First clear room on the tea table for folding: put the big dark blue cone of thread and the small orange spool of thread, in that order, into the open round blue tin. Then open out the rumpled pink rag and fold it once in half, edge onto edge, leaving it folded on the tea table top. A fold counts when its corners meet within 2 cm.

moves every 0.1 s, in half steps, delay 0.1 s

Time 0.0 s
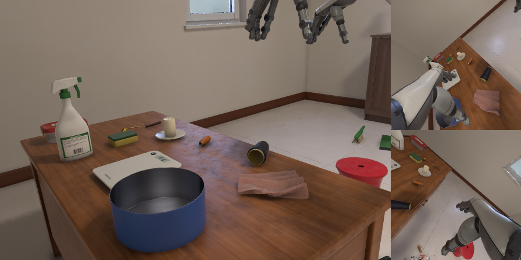C519 R597519494500600500441500581096t515488623i521606624m504606625r487607622l472604602e671473512 L544511420500600499559499419096t515512623i521394624m504394625r487393622l472396602e582506357

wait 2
L496504500500498498500
L492512498500494498500
L488522498500488496500e502514502
L484530499502486494500e500520508
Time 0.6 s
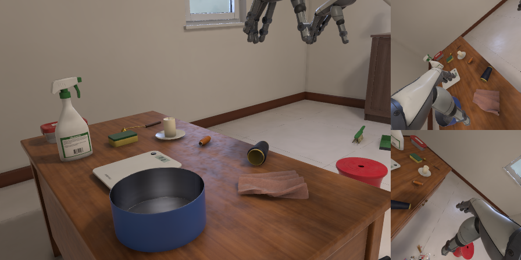C519 R597519494500600500441500581096t515488623i521606624m504606625r487607622l472604602e671473512 L543513420502600499561498421096t515512623i521394624m504394625r487393622l472396602e582506357

L480538501502482494500e502522506
L476546501500480492500e504522504
L476552503500478492500e502526510
L476560507500476492500e503534514
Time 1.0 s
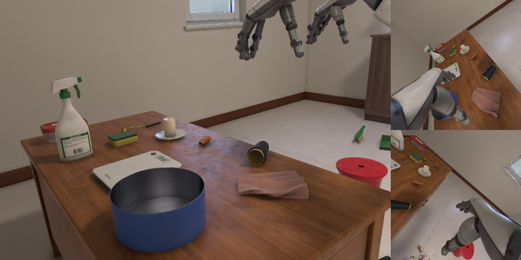C519 R597519494500600500441500581096t515488623i521606624m504606625r487607622l472604602e671473512 L539522420508600500571495430096t515512623i521394624m504394625r487393622l472396602e582511358

L476568513500476492500e503536516
L479574519500476492500e503538520
L483576525498476492500e501538524
L487578531498478492500e501540528
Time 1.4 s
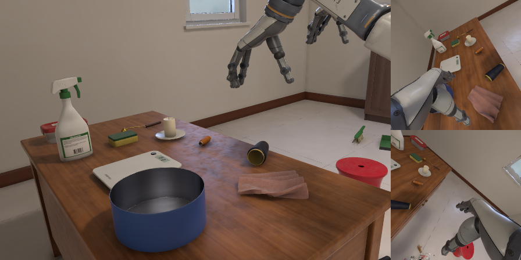C519 R597519494500600500441500580096t515488623i521606624m504606625r487607622l472604602e671473512 L535537424514599501582489444096t515512623i521394624m504394625r487393622l472396602e583518362

L491580538498482496500e501540532
L498576546496484498500e501540536
L502570554496486500500e500536540
L506564562498490502500e498532542
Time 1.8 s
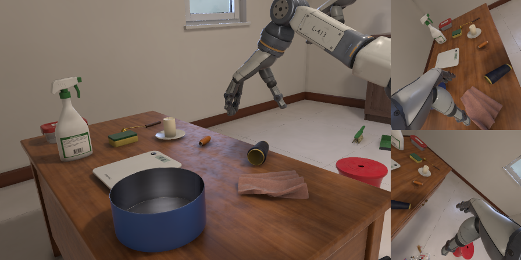C519 R597519494500600500441500581096t515488623i521606624m504606625r487607622l472604602e671473512 L534554433517598501589485456096t515512623i521394624m504394625r487393622l472396602e583527369

L511558566498494504500e498530542
L513550568498496506500
L515542569498498508500
L517532567498500510500e498518540
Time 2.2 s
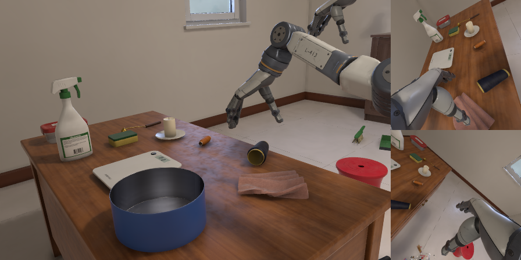C519 R597519494500600500441500581096t515488623i521606624m504606625r487607622l472604602e671473512 L536566448514599499591487460096t515512623i521394624m504394625r487393622l472396602e582533379

L519526565500502512500e497512538
L518520559500504512500e497510534
L516514553500504510500e497508532
L514508545502504508500e497506528
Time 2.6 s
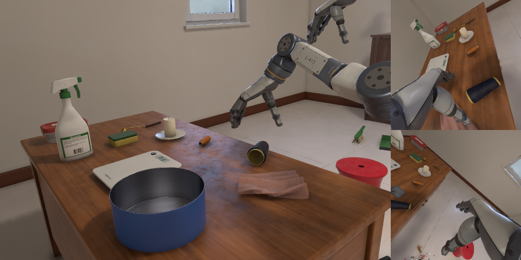C519 R597519494500600500441500581096t515488623i521606624m504606625r487607622l472604602e671473512 L540571461506600499591494459096t515512623i521394624m504394625r487393622l472396602e581536388

L514506539502504508500e499504522
L509504528502502506500e499502516
L507502516502502504500
L502500508
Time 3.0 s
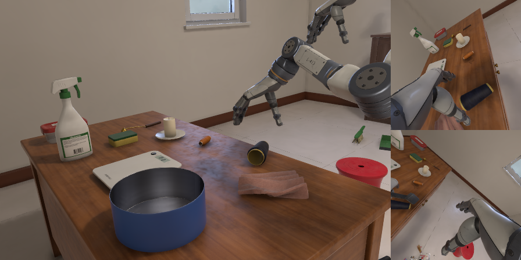C519 R597519494500600500441500580096t515488623i521606624m504606625r487607622l472604602e671473512 L542572469501600500590499457096t515512623i521394624m504394625r487393622l472396602e581537393

L502500502500500500500
L500500500
hold
Lt500499500i500501500m500501500r500501500l500501500
L500514500t500496501i500505501m500505500r500505500l500503502
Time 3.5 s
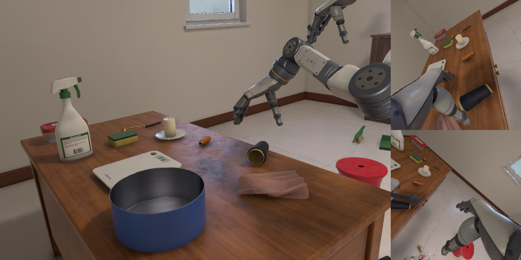C519 R597519494500600500441500580096t515488623i521606624m504606625r487607622l472604602e671473512 L543572470500600500590500456096t515512623i521394624m504394625r487393622l472396602e581538393

L500536502t500495501i500507501r500505500
L500558502t500492501i500507501m500505500r500505500
L500572502i500506500m500505500r500505500l500503501
L500574504t500495500i500505500m500505500r500505500l500503502
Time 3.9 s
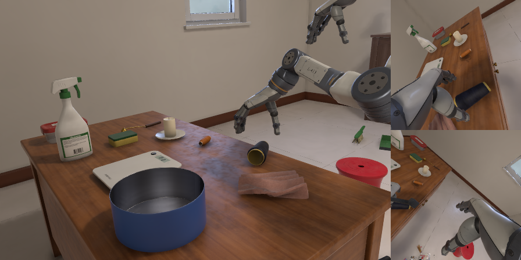C519 R597519494500600500441500581096t515488623i521606624m504606625r487607622l472604602e671473512 L543581470500600500590500456088t515504624i521403626m504400625r488399622l472399604e583539393

L500566502t500496500i500504500m500505500r500505500l500501501
L500556500t500495500i500505500m500505500r500505500l500499500
L500546500t500495500m500505500r500505500l501502501
L500528500t500495500i500504500m500505500r500505500l501504502
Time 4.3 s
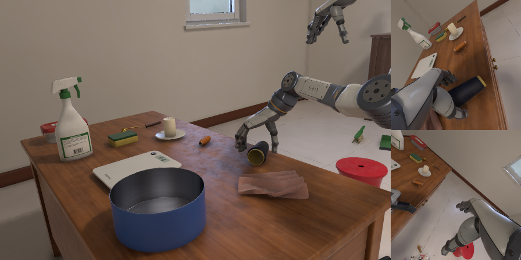C519 R597519494500600500441500581096t515488623i521606624m504606625r487607622l472604602e671473512 L543595470501600500590500456076t515499624i521409625m504406625r488406622l472401605e587543394

L500510500t500495500i500505500m500505500r500505500
L500502500t500495500m500505500r500505500l500504502
Lt500496500i500505500m500505500r500505500l500504502
Lt500496500i500505500m500505500r500505500l500504502
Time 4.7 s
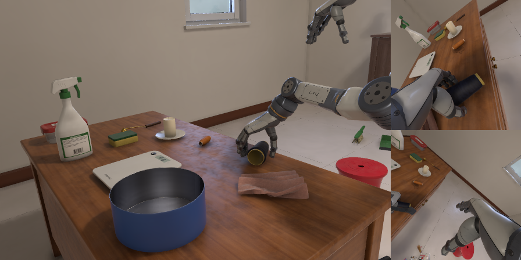C519 R597519494500600500441500580096t515488623i521606624m504606625r487607622l472604602e671473512 L543597470500600500590500456064t515493624i521415625m504413625r488413622l473406607e588544395

Lt500496500i500505500m500505500r500505500l500504501
Lt500496500i500505500m500505500r500505500l500504501
Lt500496500i500505500m500505500r500505500l500504500
Lt500496500i500505500m500505500r500505500l499501499
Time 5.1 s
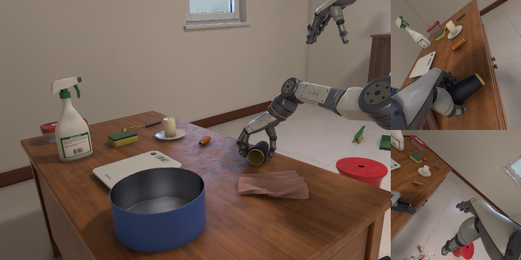C519 R597519494500600500441500580096t515488623i521606624m504606625r487607622l472604602e671473512 L543597470500600500590500456053t515488624i521421625m504419625r488419622l473414610e588544395

Lt500496500i500505500m500505500r500505500l499499499
Lt500496500i500505500m500505500r500505500l499497498
Lt500501500i500500499m500505500r500501500l499497498
Li500499500m500505500r500499500l499497498
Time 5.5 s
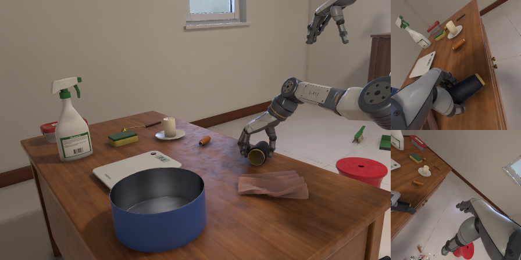C519 R597519494500600500441500580096t515488623i521606624m504606625r487607622l472604602e671473512 L543597470500600500590500456046t515486625i521425626m504425625r488424622l473418611e588544395

Lt500496500i500503500m500500499r500501500l499492498
Lt500489499i500506500m500500499r500501500
Lt500485498i500508499m500501499
Li500506499m500503500r500502500
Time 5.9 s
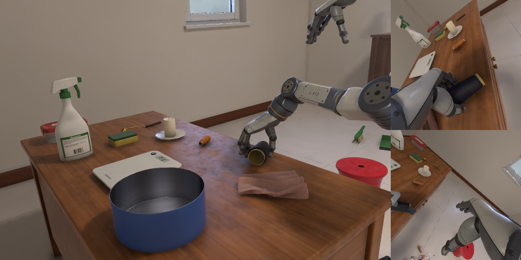C519 R597519494500600500441500580096t515488623i521606624m504606625r487607622l472604602e671473512 L543597470500600500590500456045t515486625i521426626m504425625r488424622l472411609e588544395

Li500508499m500504500
hold
Lm500504499
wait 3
L498474498
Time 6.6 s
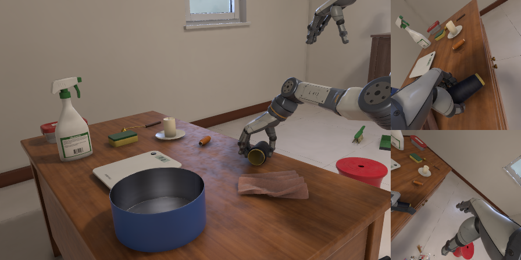C519 R597519494500600500441500580096t515488623i521606624m504606625r487607622l472604602e671473512 L543597470500600500590500456044t515485624i521426626m504425625r488424622l472410609e588544395

L494448494500498502500
L490420488e475476485
L487406484500496502500e469470485
L481396481500496502500
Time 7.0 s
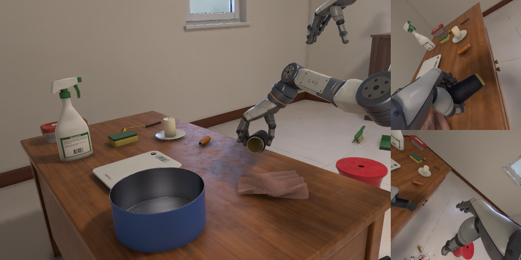C519 R597519494500600500441500580096t515488623i521606624m504606625r487607622l472604602e671473512 L541585468499600500591501458044t515485624i521426626m504426625r488424622l472410609e585542393

L475404473500496502500
L460422456500494504500
L446444440500492504500
L435466428502492504500
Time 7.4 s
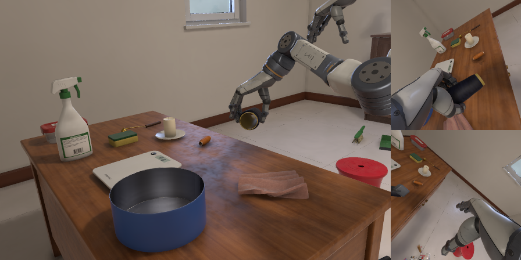C519 R597519494500600500441500580096t515488623i521606624m504606625r487607622l472604602e671473512 L534566461496600501592504462044t515485624i521426626m504426625r488424622l472410609e579534388

L431482425502492504500
L427488423502490506500
L427490423500490506500
L431490423500492506500
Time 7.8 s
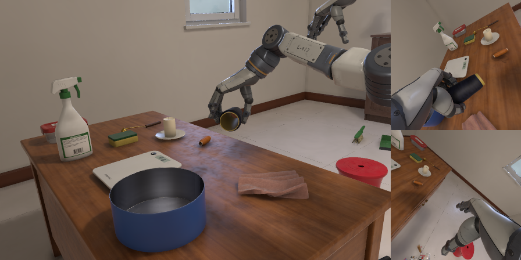C519 R597519494500600500441500580096t515488623i521606624m504606625r487607622l472604602e671473512 L518562445493600502594507468044t515485624i521426626m504426625r488424622l472410609e578528378

L431490423502492506500e501470468
L431490425502490506500e499474476
L429490425502490506500e497480484
L429490423500492506500e496482490
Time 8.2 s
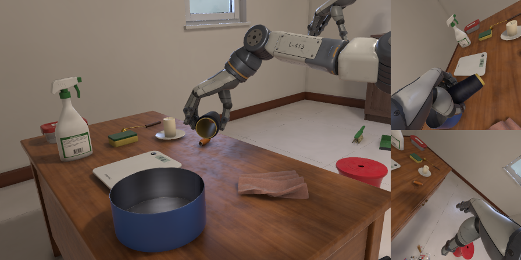C519 R597519494500600500441500580096t515488623i521606624m504606625r487607622l472604602e671473512 L502560428489599502596511475044t515485624i521426626m504426625r488424622l472410609e578522372

L431490423500492506500e494482496
L429490421500490506500e490482502
L429490423502490506500
L433490425502490506500
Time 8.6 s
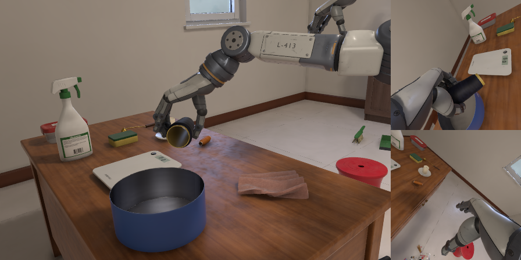C519 R597519494500600500441500580096t515488623i521606624m504606625r487607622l472604602e671473512 L486559411485599502597515481044t515485624i521426626m504426625r488424622l472410609e576518371

L439492430500492506500
L452496446500494506500
L465498463500494504500
L481498481
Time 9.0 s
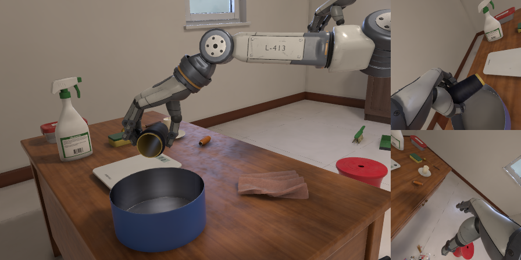C519 R597519494500600500441500581096t515488623i521606624m504606625r487607622l472604602e671473512 L474557398482598503597518486044t515485624i521426626m504426625r488424622l472410609e572515376

hold
hold
hold
R500504500 L500504500
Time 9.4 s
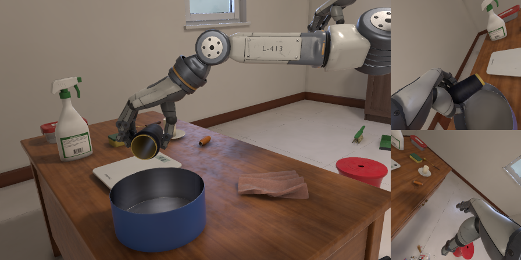C519 R597519494500600500441500580096t515488623i521606624m504606625r487607622l472604602e671473512 L472557397481598502597519487044t515485624i521426626m504426625r488424622l472410609e571514378

R500512500e500512500 L500512500e500512500
R500526500e500526500 L500526502e500526500
R500538500e500538500 L500538502e500538500
R500546500e500544500 L500546500e500544500
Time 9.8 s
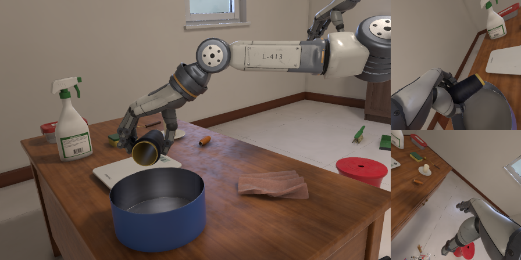C519 R597524494500600500441500580096t515488623i521606624m504606625r487607622l472604602e671476512 L473561397481598502597519487044t515485624i521426626m504426625r488424622l472410609e571517378

R500554500e500548502 L500554500e500548502
R500550500e500548502 L500550500e500546502
R500544500e500544500 L500542500e500542500
R500540500e500540500 L500538500e500542500
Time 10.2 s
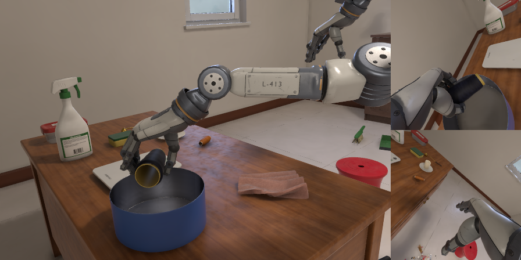C519 R597535494500600500441500580096t515488623i521606624m504606625r487607622l472604602e670486512 L473572397481598502597519487044t515485624i521426626m504426625r488424622l472410609e571527379

R500544500e500542500 L500542500e500544500
R500540500e500542500 L500540500e500542498
R500544500e500546500 L500544498e500544500
R500542500e500542500 L500542500e500542500
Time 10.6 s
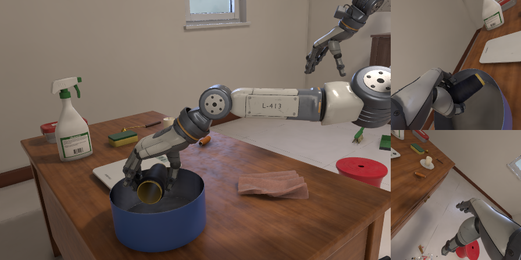C519 R597544494500600500441500580096t515488623i521606624m504606625r487607622l472604602e670495512 L473582397481598502597519487044t515485624i521426626m504426625r488424622l472410609e571537379

R500542500e500542500 L500542500e500542500
R500542500e500542500 L500540500e500542500
R500536500e500540500 L500536500e500540498
R500526500e502532498 L500526500e500534496
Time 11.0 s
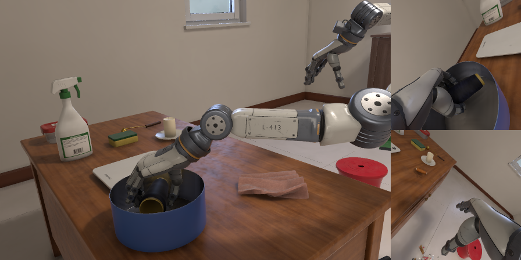C519 R597553494500600500441500580096t515488623i521606624m504606625r487607622l472604602e670505512 L473591397481598502597519487044t515485624i521426626m504426625r488424622l472410609e571546379

Re500516498 L500510500
R500502500
hold
hold
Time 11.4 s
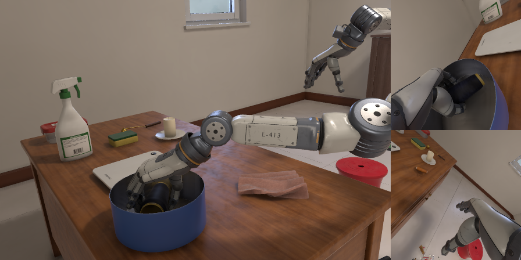C519 R597555494500600500441500581096t515488623i521606624m504606625r487607622l472604602e671509512 L472593397481598502597519487044t515485624i521426626m504426625r488424622l472410609e571550378

hold
L492512498502500504500t501488499i499508498r500503499
L484520497502500508500
L490514498
